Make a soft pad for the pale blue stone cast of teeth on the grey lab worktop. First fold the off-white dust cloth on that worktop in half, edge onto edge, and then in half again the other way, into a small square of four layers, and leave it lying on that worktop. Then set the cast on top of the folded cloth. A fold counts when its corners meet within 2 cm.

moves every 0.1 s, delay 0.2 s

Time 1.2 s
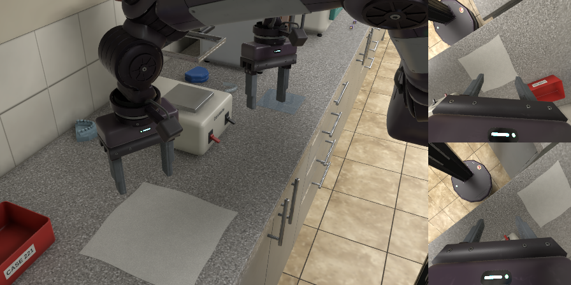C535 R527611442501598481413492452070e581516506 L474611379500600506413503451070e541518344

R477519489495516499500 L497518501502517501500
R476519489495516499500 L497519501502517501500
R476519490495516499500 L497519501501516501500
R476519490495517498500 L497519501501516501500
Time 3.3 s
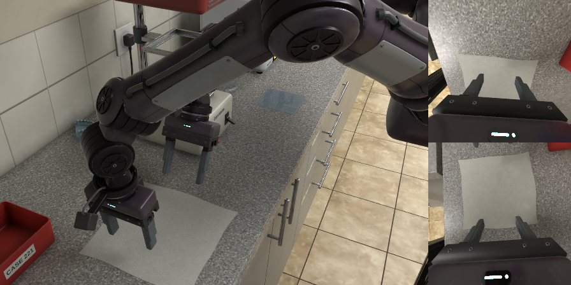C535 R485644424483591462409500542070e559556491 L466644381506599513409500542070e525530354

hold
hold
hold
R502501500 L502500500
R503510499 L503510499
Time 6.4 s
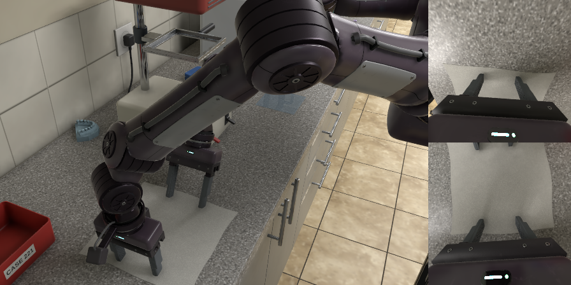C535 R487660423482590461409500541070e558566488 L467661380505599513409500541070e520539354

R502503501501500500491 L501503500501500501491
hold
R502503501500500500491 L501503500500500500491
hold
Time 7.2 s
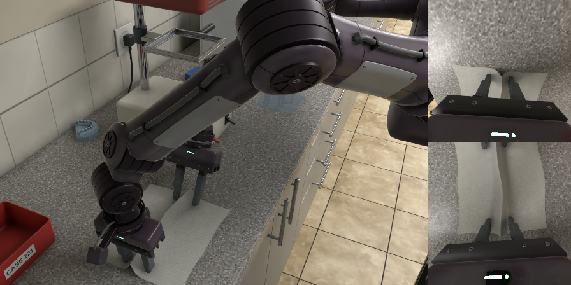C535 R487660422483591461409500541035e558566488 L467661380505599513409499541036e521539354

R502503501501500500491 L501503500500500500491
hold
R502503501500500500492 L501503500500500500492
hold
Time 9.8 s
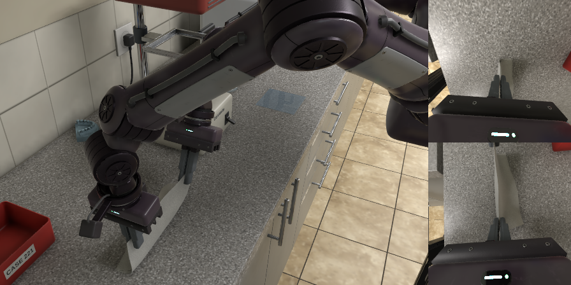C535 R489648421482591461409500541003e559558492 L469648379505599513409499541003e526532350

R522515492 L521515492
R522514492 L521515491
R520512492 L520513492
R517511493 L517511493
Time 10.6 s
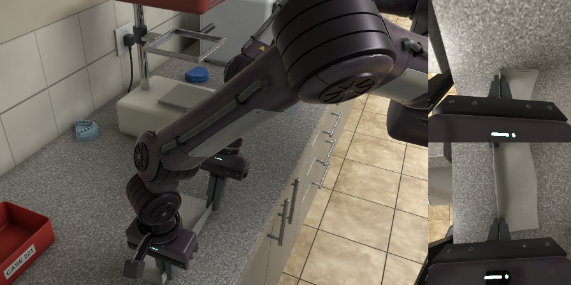C535 R501658416482591462409499541003e559562495 L482659373505599513409499541003e529535342

hold
hold
R502499501500500500523 L501499500500500500523
hold
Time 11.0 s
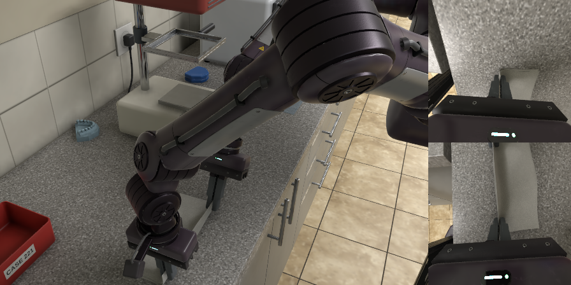C535 R502659416482591461409500541003e559563495 L482659373505599513409499541003e529535342

hold
hold
hold
hold
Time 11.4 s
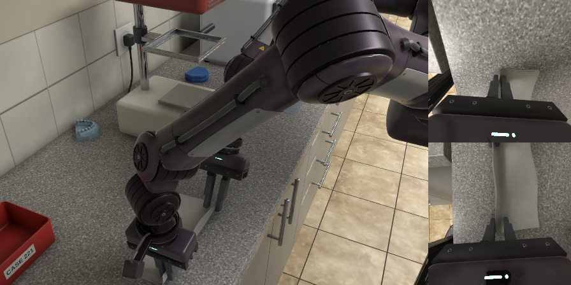C535 R502659416483591461409500541026e559563495 L482659373505599513409499541019e529535342

hold
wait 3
R504488499 L505487499500500500534e504492501
R507477498 L508475498
R509471500 L509470500500503502500
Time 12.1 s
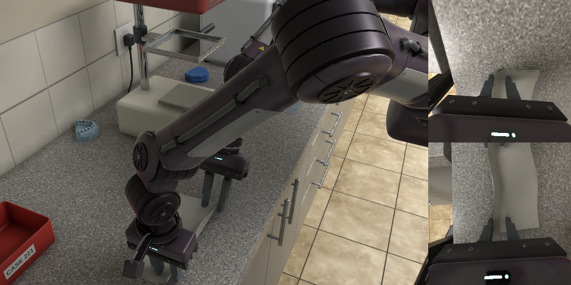C535 R502657416483591461409500541026e559561495 L483658373506599513409500541026e530534342

R512470503501498501500 L510471502499506503540
R515468510503493502500 L509476507498510504540
R517465517504489503500 L508482512498514505540
R519464522505487503500 L507488513497517505540
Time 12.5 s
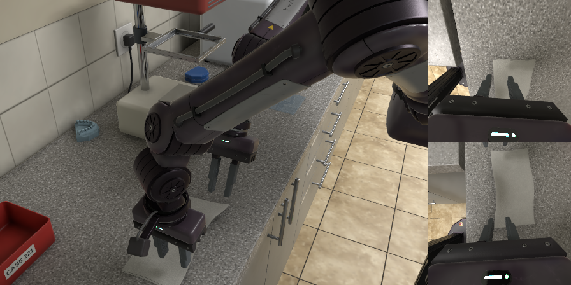C535 R507644417483591463407497536026e561552500 L486646374502599512413496549050e537525340

R521463523506486504500 L507492511497517505536
R522463524507486504500 L506494510498517506500e502495503
R523463523506486504500 L506495508498516506500e502500497
R523464524506486504500 L506497507498516506500
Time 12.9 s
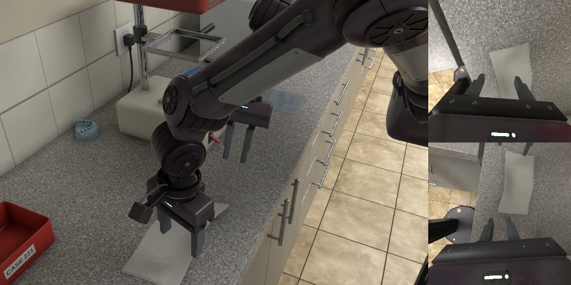C535 R515628427484593467402489516026e568537508 L488642379497600508429492570081e540521343

R522467525507485504500 L505498507498517506500
R522470526507485504500 L505499508497517506500e500500500
R523472527506486504500 L504499508497516506500e500505495
R523474527506486504500 L504499507498516506500
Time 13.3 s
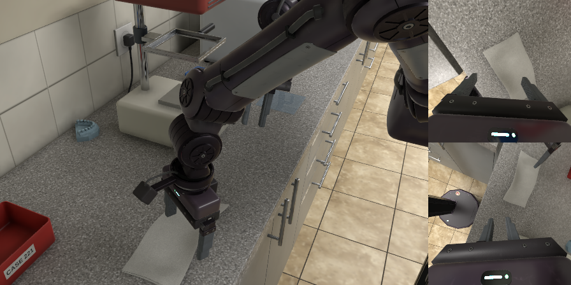C535 R524613438484595473402482493026e579525516 L490641382489599506450489586100e541520342

R523475526506485504500 L505498507498517506500
R523477527507485504500 L505498507498517506500
R523478528507486504500 L505499507498516506500
R523479527506486504500 L505499507498516507500e500502497
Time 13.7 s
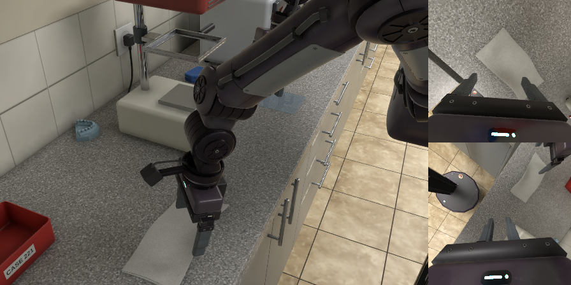C535 R534602450483596479408477469026e592517523 L492641385482598507474489596100e542520342

R522479527506485504500 L504499507497516507500e500507492
R522478527507485503500 L504499507497516506500e500505494
R523478527507486503500 L505499507498517506500e500501499
R523478527506486504500 L505498507498517506500
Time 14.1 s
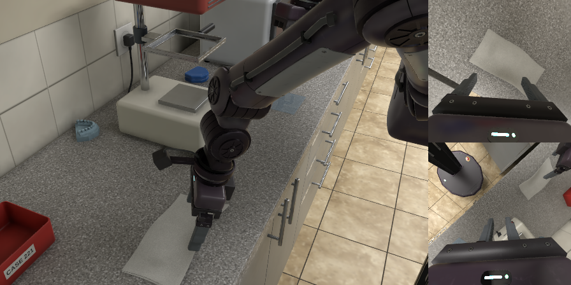C535 R543593462481597484419476447026e607512529 L493641388475596508500492600100e543521339

R523479528506485504500e539497510 L505499507498516506500
R522479527506486504500 L504499507497516506500
R521480525506487504500e530505511 L504498507498516506500
R517484520505489503500e519509512 L504499505498513504500
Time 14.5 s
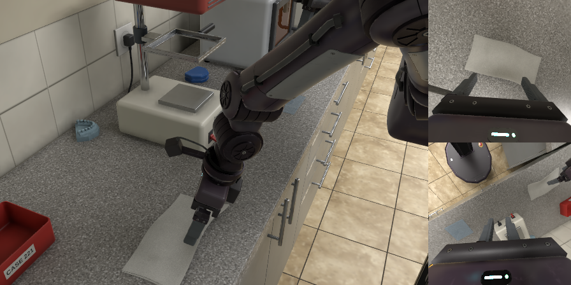C535 R553583474478597488434476429026e624511535 L494641391468594512526496597100e544520339

R512489515504492502500e512507508 L503500504499509503500
R507494508
L501499500500501501500
hold
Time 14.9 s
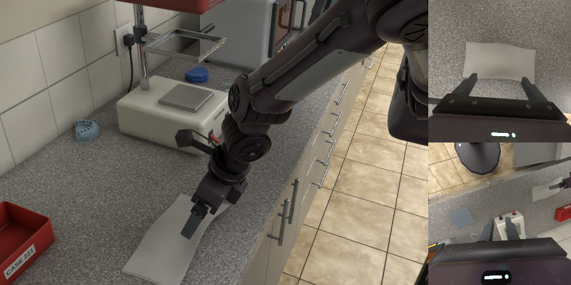C535 R558578480476597491444478420026e632514539 L495641393466593515539499592100e544519339

hold
hold
hold
L500512502
L498524502
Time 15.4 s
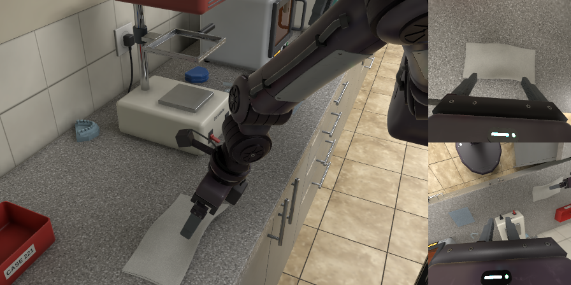C535 R558578480476597491444479420026e631513539 L495641393465593515540500592100e544519339

L497530502500500499500
L497530502e476521508
L499526501
L501519501
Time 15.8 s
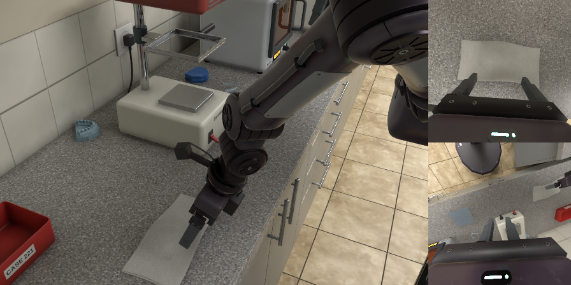C535 R558578480476597491444479420026e631513539 L494652394466593515539500592100e535528341

L502510501
hold
hold
hold
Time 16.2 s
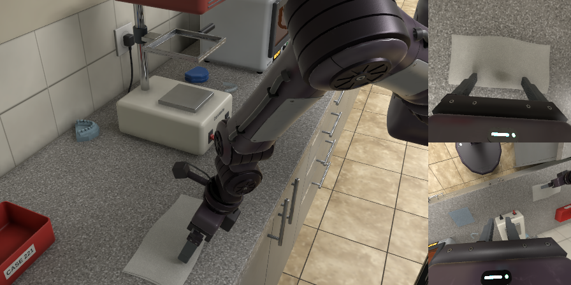C535 R558578480476597491444479420026e631513539 L493659394466593515539500592100e531532342

hold
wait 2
L501498501
hold
L501499500
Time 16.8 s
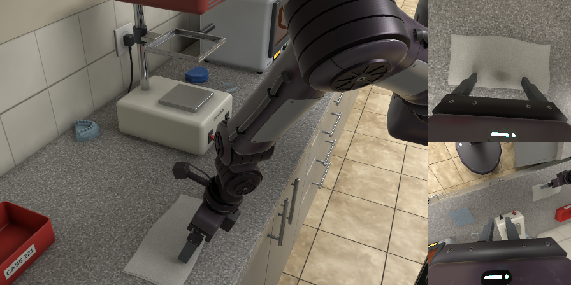C535 R558578480476597491444479420026e631513539 L493659394466593515539500592100e531532342

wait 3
L501500500
L501501500
L501502500
L502503500
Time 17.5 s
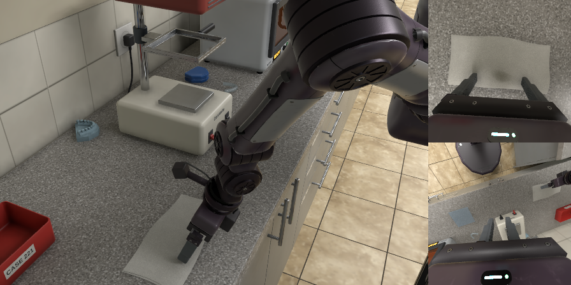C535 R558578480476597491444479420026e631513539 L493659394466593515539500592100e531532342

L502503500
L501503500
hold
hold
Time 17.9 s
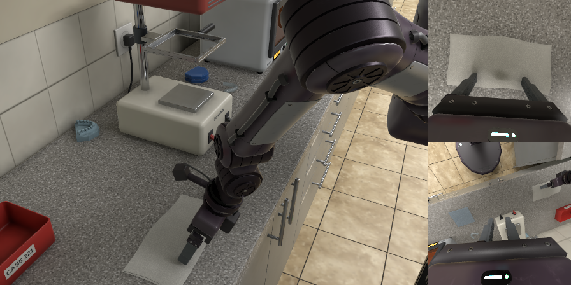C535 R558578480476597491444479420026e631513539 L493660394466593515540500592100e530533342

L501504500
hold
hold
L501503500500500500493
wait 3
L501504500500500500493
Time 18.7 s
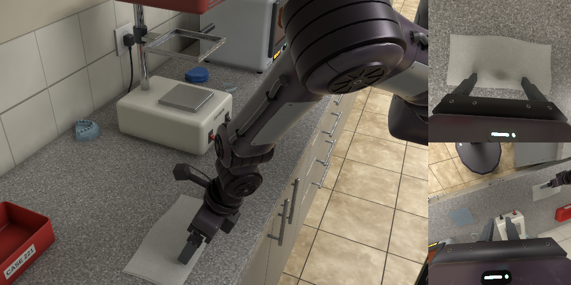C535 R558578480476597491444479420026e631513539 L493660394466593515540500592100e530533342

hold
L502504499500499499493
hold
L501504499500500499493
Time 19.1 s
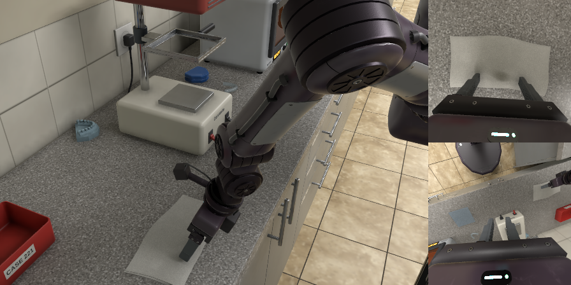C535 R558578480476597491444479420026e631513539 L493660394465593515540500592082e530533342

hold
L502503498500500500493
hold
L501504499500500499493
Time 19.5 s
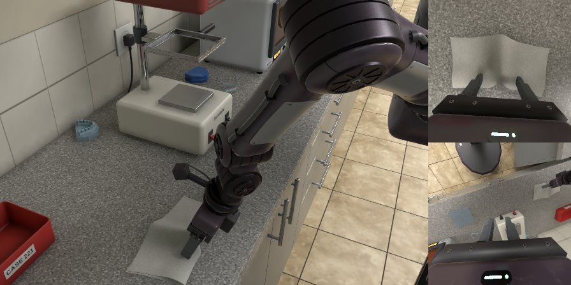C535 R558578480476597491444479420026e631513539 L493660394466593515539500592069e530533342

hold
L502503499500500500493
hold
L502504499500500499493
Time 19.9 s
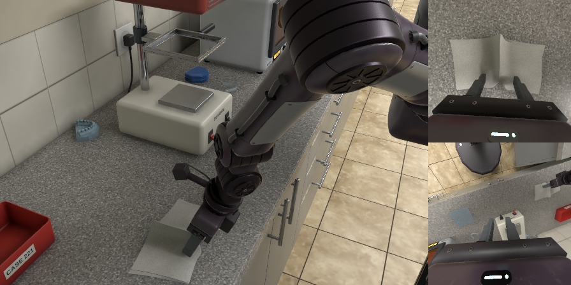C535 R558578480476597491444479420026e631513539 L493660394466593515540500592056e530533342

hold
L502504498500499500493
hold
L502504499500500499493
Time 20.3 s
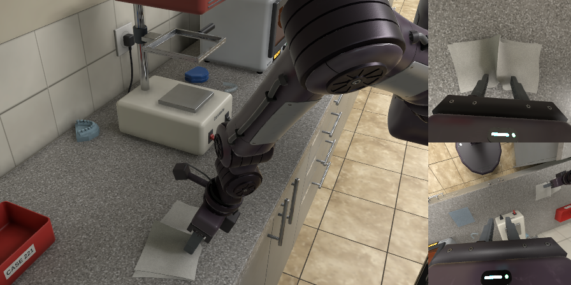C535 R558578480476597491444479420026e631513539 L493660394465593515540500592044e530533342

hold
L501504499500500499493
hold
L502504499500500500493
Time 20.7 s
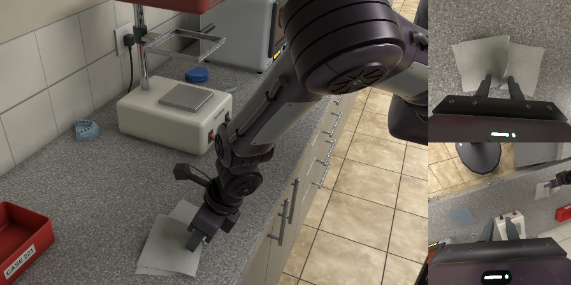C535 R558578480476597491444479420026e631513539 L493660394465593515539500592032e530533342

hold
L501504499500500499493
hold
L501504499500500499493
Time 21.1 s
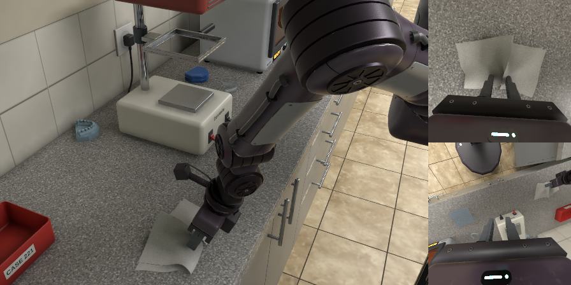C535 R558578480476597491444479420026e631513539 L493660394465593515539500592022e530533342

hold
L501504499500500500494
hold
L501504498500500500494
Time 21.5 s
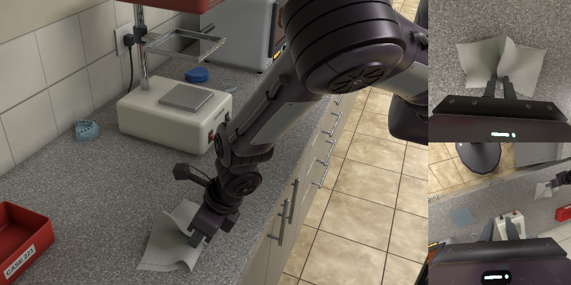C535 R558578480476597491444479420026e631513539 L493660395466593515539500592014e530533342

hold
hold
L501505498499499499500
L501505498499499499496
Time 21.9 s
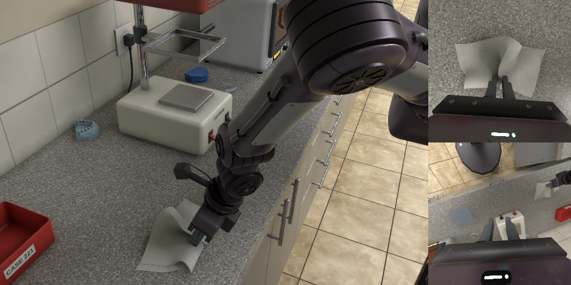C535 R558578480476597491444479420026e631513539 L493660395465592516540499592012e531533342

hold
hold
L501505497499500499496
hold
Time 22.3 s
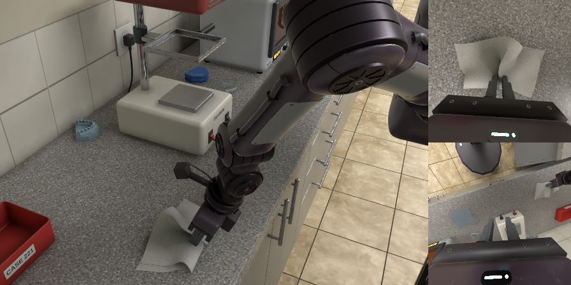C535 R558578480476597491444479420026e631513539 L493660395465592515539499592010e530533342

L500505496499500499497
hold
hold
hold
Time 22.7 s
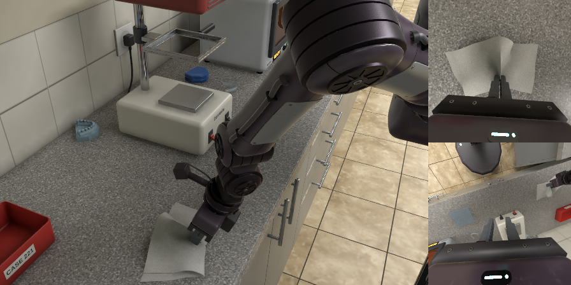C535 R558578480476597491444479420026e631513539 L493660395466593515540499592002e530533342

hold
L501492498
L501478498
L501468500
L502465503499500499500e516476503
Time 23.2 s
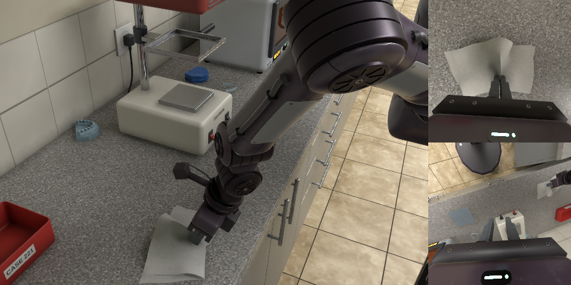C535 R558578480476597491444479420026e631513539 L493657394466593515539499592002e533530341

L504467511497500494500e508479512
L505469519495500489500e499489513
L504472525493500486500e489497517
L504475527492500484500e482500524
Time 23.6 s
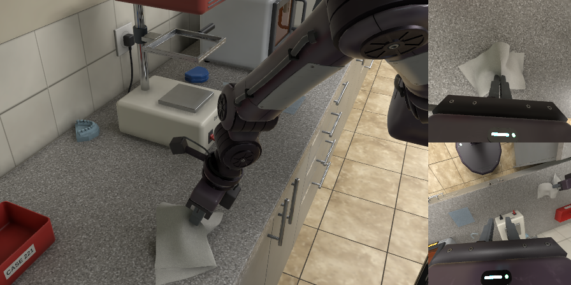C535 R559578480476597491444479420026e632513539 L494643397472595512540500592002e538522343

L505476528492500484500e480501529
L506476529493500484500e480502532
L507476529493500484500e480503535
L507477528494500484500e481505537
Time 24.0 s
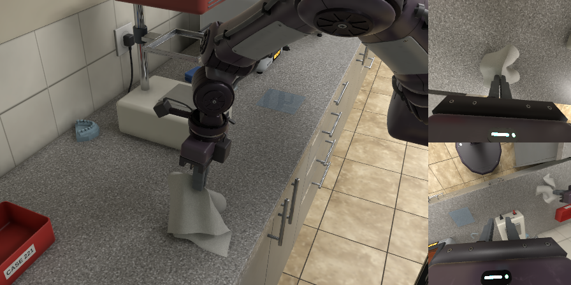C535 R558578480476597491444479420026e631513539 L495632409495600501540501592002e530522355

L505481523495500487500e485506533
L504487516496500491500e490504527
L503493508498500495500
hold
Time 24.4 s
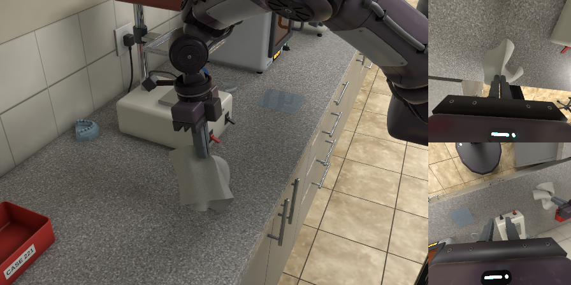C535 R558578480476597491444479420026e632514539 L497623420516598492540501592002e524524368

hold
hold
hold
hold
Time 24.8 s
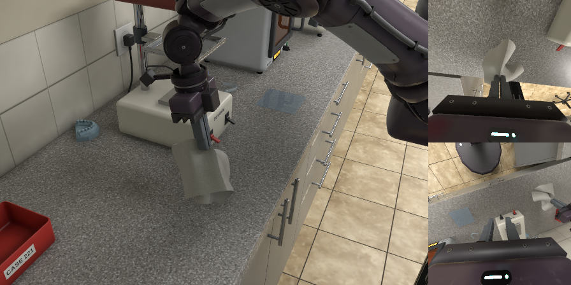C535 R558578480476597491444479420026e632514539 L498622421519598491539501592002e524524369

hold
L501500499
hold
hold
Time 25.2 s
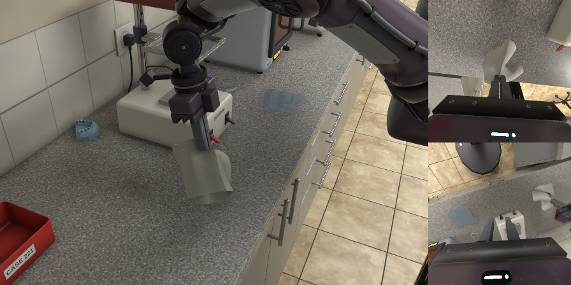C535 R558578480476597491444479420026e632514539 L497622421519598491539501592002e524524369

hold
hold
L501500500
hold
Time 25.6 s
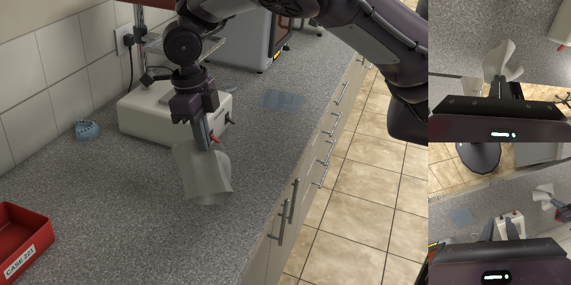C535 R558578480476597491444479420026e632514539 L497622421519598491539501592002e524524369

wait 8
R499504497496503500524 L501497499500500501500
R497510494492506499500 L501494499501500502500
R496514492488508498500 L501493499501500502500
R496516490486510498500 L500494499501500502500
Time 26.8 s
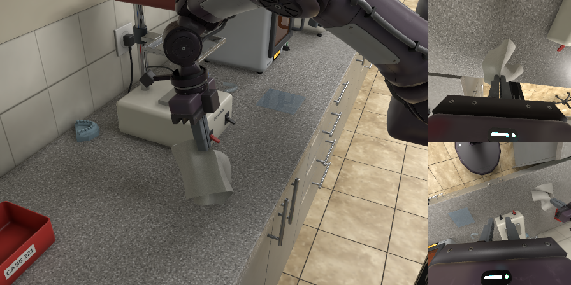C535 R557580479476596488441476423026e631516541 L497622421518598491539501592002e524523368

R495517489485511498500 L501494499501500502500
R495517489485511498500 L501494499501500502500
R495517489485510499500 L501493498501500502500
R495517489485510499500 L501493498501500502500
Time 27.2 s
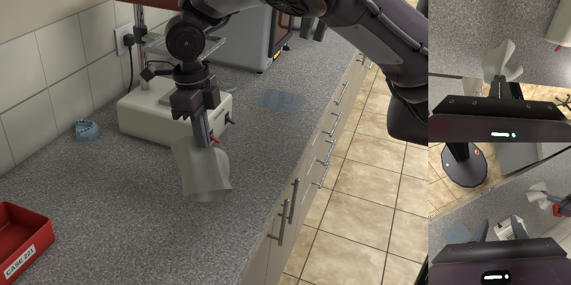C535 R555587475476593471430463439050e629525547 L497619421515599493539500592002e526522366

R495517489485511498500 L501494498501500502500
R495517490485511498500 L500494499501500503500
R495517489485510498500 L500493499
R495517489485510498500e501519508 L501493498501500502500
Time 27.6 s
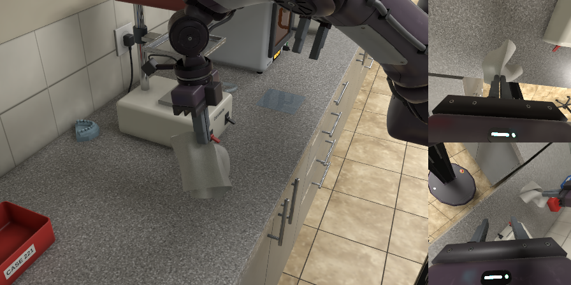C535 R552595470473585455420454461050e629535553 L497617420512599495539500592002e527521363

R494517489486511498500 L501493498501500503500
R494516489486511499500 L501493498501499503500
R494516488485511499500 L500493498501500502500
R493516489485511498500 L500493498501500502500
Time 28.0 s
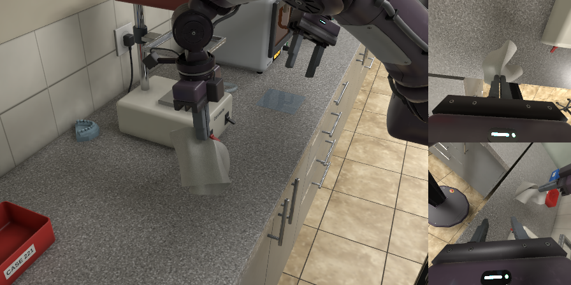C535 R549603466467575442414451485050e629543556 L497614420508600496539501592002e529520360

R492516489485510498500 L501493498501500502500
R491516488485510499500 L501494498501500502500
R490516487485511498500 L500493499501500502500
R490516487485511498500 L500493499501500502500
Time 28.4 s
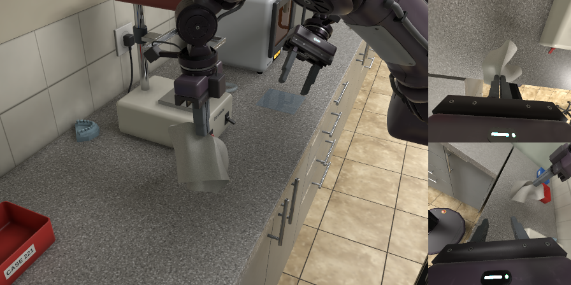C535 R545610461459561432412453511050e628553558 L496611419505600498539500592002e531519358

R489516487485511498500 L501493498501500503500
R489515487486510498500 L501493498501500503500
R488515486486510499500 L500493498501500502500
R488515486485511499500e480524496 L500494498501500502500
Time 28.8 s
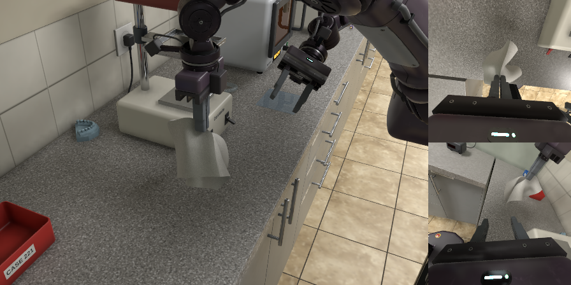C535 R540618455449547428415462535050e623562559 L496608419501600499539500592002e533519355

R487515486485511498500 L501494499501500502500
R487514486485511498500 L501494499501500502500
R487514486485511499500 L501494499501500502500
R487515486485511499500 L501495499501500502500
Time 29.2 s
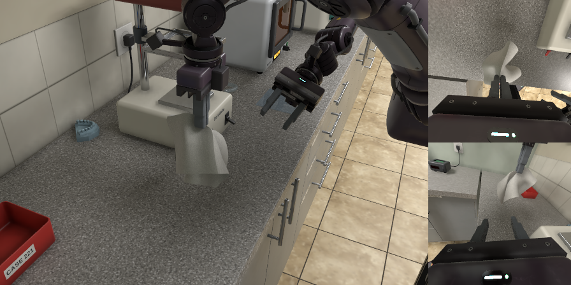C535 R534624449439532428421474556050e614573556 L496606418498600501539500592002e534519353

R487515486485510498500 L501495499
R488514487486510498500 L501495498501500501500
R490511490489509499500 L500494499501500502500
R494508492492506499500 L501495499
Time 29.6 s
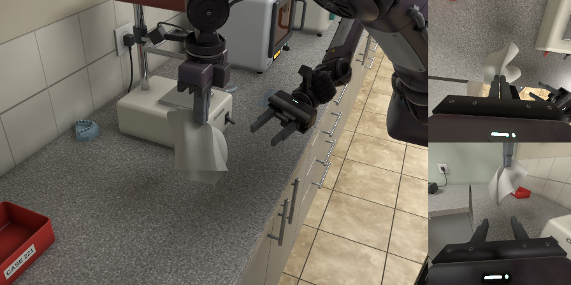C535 R527631443428518433431491572050e606589550 L496604418496600502539500592002e536518352

R498504496496503500500 L502496499500500501500
hold
hold
R501499500
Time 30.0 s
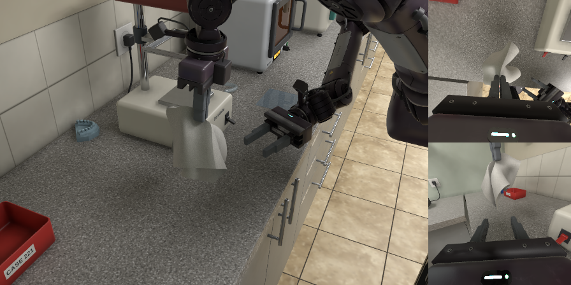C535 R525635440423513437437499577050e605595547 L495602417494600503539500592002e536518351

hold
hold
hold
R501499499 L502499500
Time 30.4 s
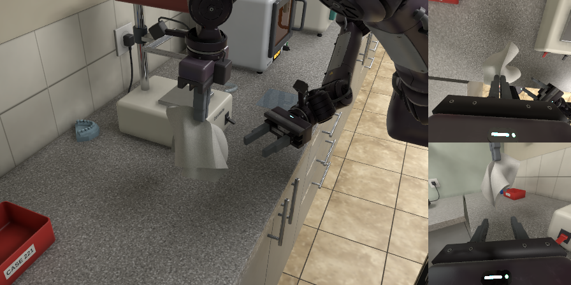C535 R524635440423513437437499577050e605595547 L495602417494600503539500592002e536518351

hold
hold
hold
hold
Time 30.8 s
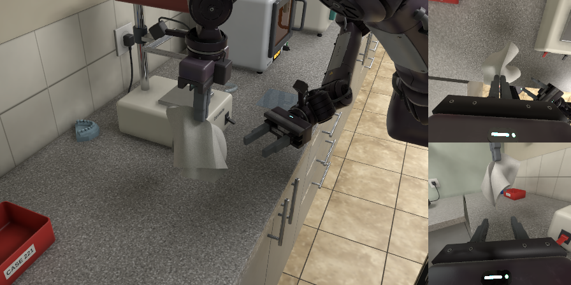C535 R524634440423513437437499577050e604595547 L496602417494600503539500592002e536518351

hold
L502499500
hold
R500499499499500500491
